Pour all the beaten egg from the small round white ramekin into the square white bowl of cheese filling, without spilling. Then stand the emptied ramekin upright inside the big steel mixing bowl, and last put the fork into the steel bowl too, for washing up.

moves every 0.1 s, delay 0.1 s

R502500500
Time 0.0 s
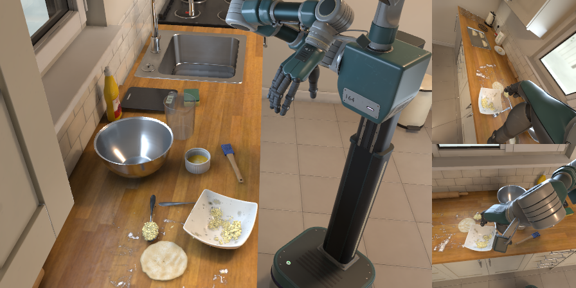C538 R551643475501600499423500436096t515488623i521606624m504606625r487607622l472604602e521617556

hold
R504501499499500498500
R506502497498501496500
R508504496497502493500e498502503
R511506495496503489500e498502505
R514507494495504486500e496504505
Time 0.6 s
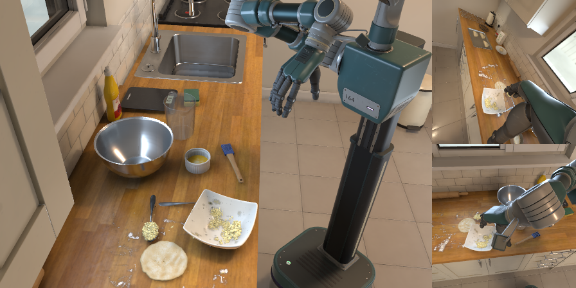C538 R553644474507600497422503437096t515488623i521606624m504606625r487607622l472604602e521618556

R517508493494505483500e495506505
R520508492494507479500e494507507
R523508492494508475500e494508508
R525505492493510471500e494509509
R526502491494513468500e493510510
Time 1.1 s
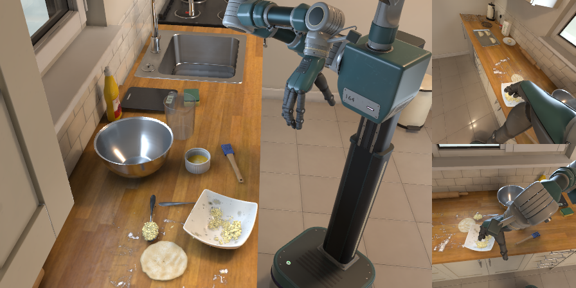C538 R563648470539591484421525444096t515488623i521606624m504606625r487607622l472604602e519620559

R526498491495515464500e493511510
R526494491497517461500e493511511
R524490491499519457500e493512512
R520485490501522453500e493513513
R514480489503523450500e493513514
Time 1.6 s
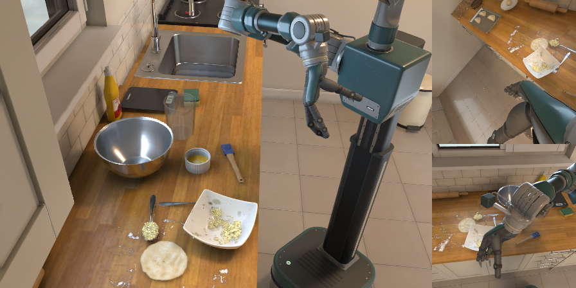C538 R577644464579547461440570462096t515488623i521606624m504606625r487607622l472604602e515625564

R506476488506524447500e493514514
R498475488509525444500e493515515
R488475487511526441500e493516516
R478475487513526438500e494516517
R467479487514526436500e495515517
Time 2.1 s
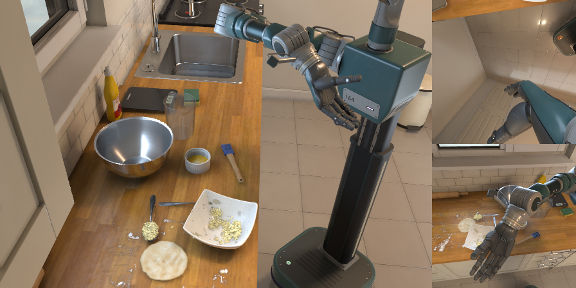C538 R577629456563477426518597485096t515488623i521606624m504606625r487607622l472604602e512631571

R457485489514525434500
R449493491514524432500
R442502494514524431500
R436511497512524430500
R433521503509525430500e498517517
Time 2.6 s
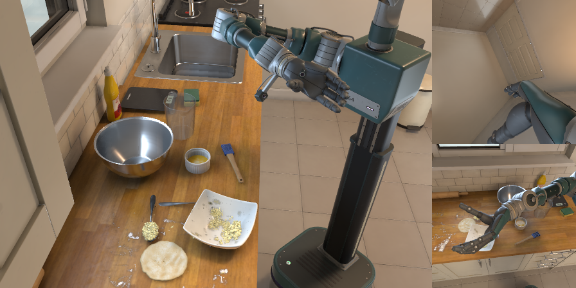C538 R549623450481472406594523474096t515488623i521606624m504606625r487607622l472604602e510638580

R433531509507525431500e499515518
R435538515504526433500e500513517
R438546521502528435500e500515517
R442552528500531438500e501513516
R449556534498533442500e501511518
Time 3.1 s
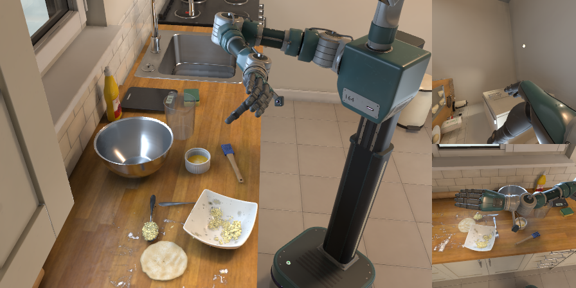C538 R511643457444537426537431437096t515488623i521606624m504606625r487607622l472604602e510645589

R456559540497535447500e502509516
R463560544496536451500e503508515
R470557548496537457500e503508514
R476552551496538463500e503507513
R483547552496538468500e503505512
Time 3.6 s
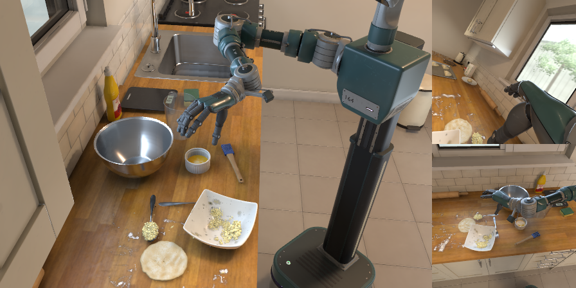C538 R489676480465580452431443456096t515488623i521606624m504606625r487607622l472604602e511651597

R488543552497537472500e503507513
R493537550498535477500
R497532548500533481500
R501528546501530485500
R503522542501527488500
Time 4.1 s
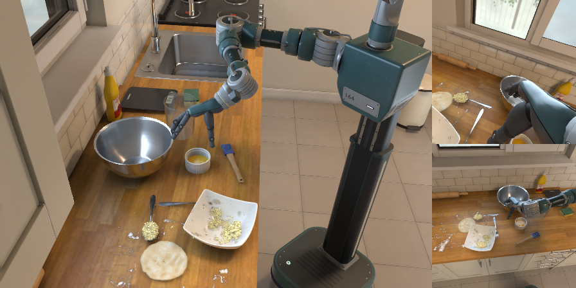C538 R483698508479591464403484517096t515488623i521606624m504606625r487607622l472604602e513654604

R505519537502524490500
R506514532503521492500
R506511527503518495500
R506508522502514496500e501493504
R505506516502510497500
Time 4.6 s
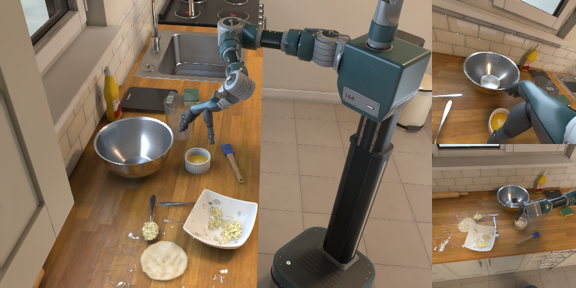C538 R485708526482595474415499553096t515488623i521606624m504606625r487607622l472604602e514657608

R503502510502506499500
R503501505501503499500
R502500501
hold
hold
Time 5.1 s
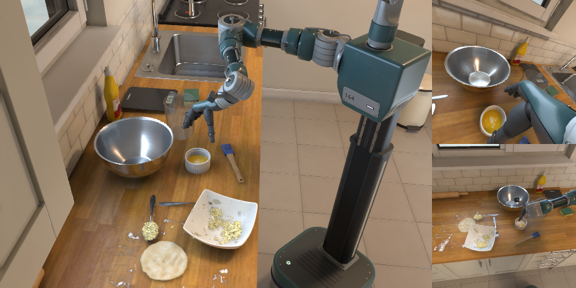C538 R486710533483596479423501564096t515488623i521606624m504606625r487607622l472604602e514655609

hold
hold
R502499500
R503498499
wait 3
R501511500
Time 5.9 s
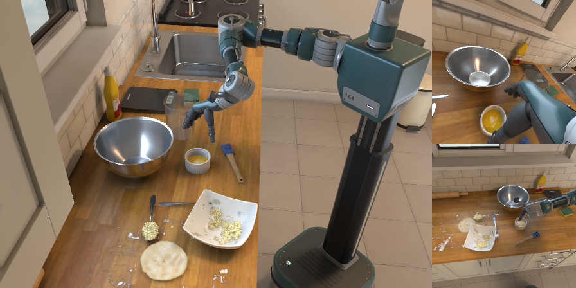C538 R486710532483596479423501564096t515488623i521606624m504606625r487607622l472604602e514655609

R500523501
R499532501
R498535500
R499535500e499511495
R500532500e499509495
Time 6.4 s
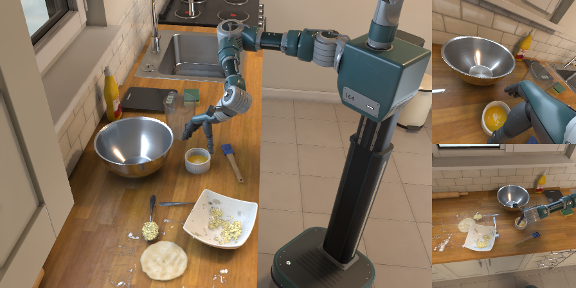C538 R485724532483596479423500564096t515488623i521606624m504606625r487607622l472604602e514660608

R501527500e499509494
R502523500e499507496
R502518500
R501513500
R502508501
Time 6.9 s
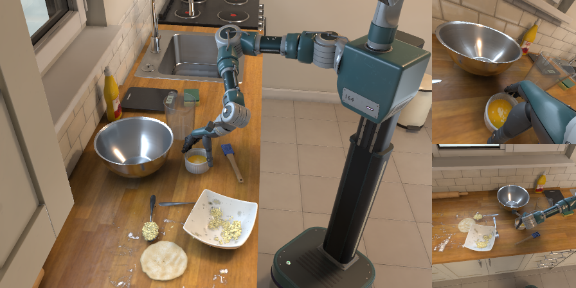C538 R485737533482596479423500564096t515488623i521606624m504606625r487607622l472604602e513664605

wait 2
Rt500502501i500498501m500497500r500497500l500498501
R501499499t500504501i500495501m500495500r500495500l500497502
Rm500495500r500495500
Rt500506501i500502500m500495500r500495500
Rt500506500m500495500r500495500l500497502
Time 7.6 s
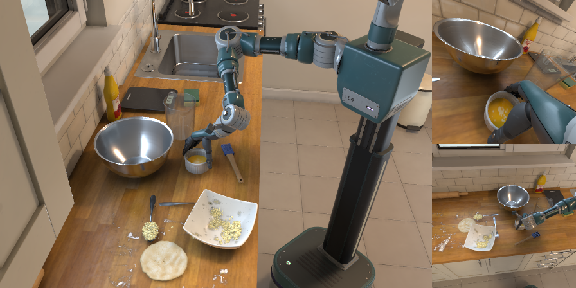C538 R485739533482596479423500564095t515492624i521602625m504602625r488602622l472602604e513665605

Rt500505500m500495500r500495500l500496502
Rt500504500m500500501r500495500
Rt500505500m500501500r500495500l500498501
Rt500508501i500492502m500497500r500499500l501497501
Rt501524501i499483504m500492500
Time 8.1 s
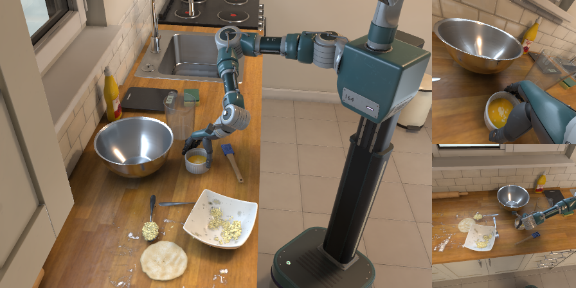C538 R485739533482596479423500564089t515499624i521605624m504600626r488594622l472598606e513665605

Rt502539497i499477504m500487500r500495500
Rt502543495i499478503m500486500
Rt502543494i499478502m500486499r500494500
Rr500498500
hold
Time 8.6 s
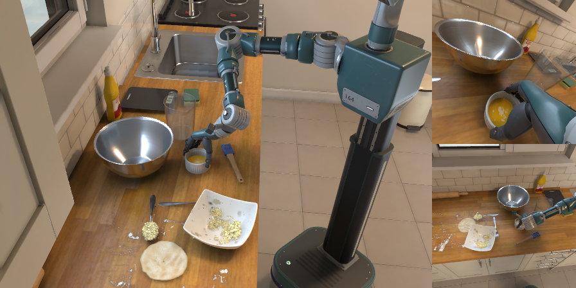C538 R485739532482596479423500564082t516502625i521599626m504598625r487593621l473595607e513665605

Rm501486500
hold
hold
hold
hold
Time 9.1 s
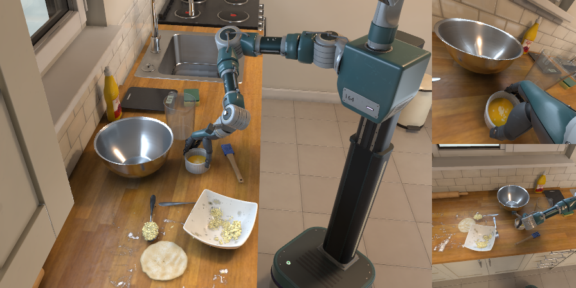C538 R485739533482596479423500564081t516503625i521599626m504599625r487594621l473595607e513665605

R501500501t500542494m501485500r501497501
hold
Rr501495501
hold
hold
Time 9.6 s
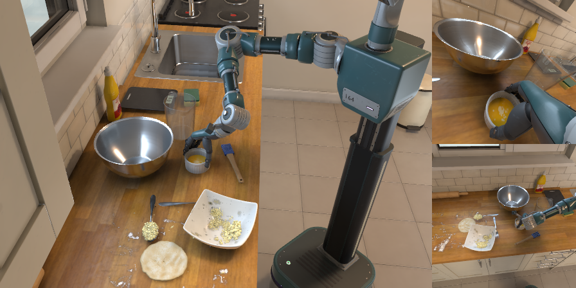C538 R485739533482596479423500564081t516503625i521599626m504599625r487594622l473595607e513665605

R501490499
R501481498
R501472496500497501500
R503469494500493500500
R503469490500487500500
